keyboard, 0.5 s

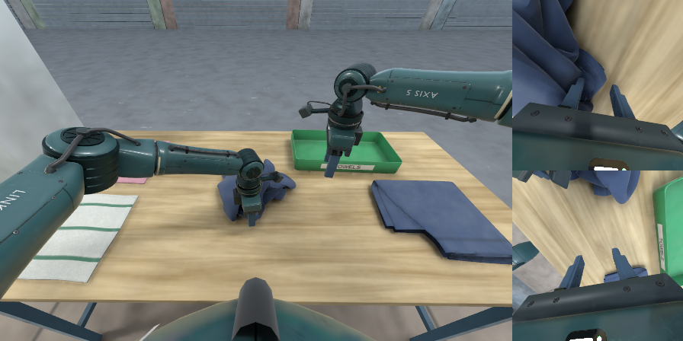R 190 344 403, 0 100 0, 23 0 97, 52. L -18 525 377, 0 100 2, 17 2 -99, 48. Base. Head 0 42. Camera 1347, 0 67 74, 100 0 0

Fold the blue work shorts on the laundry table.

L> r5
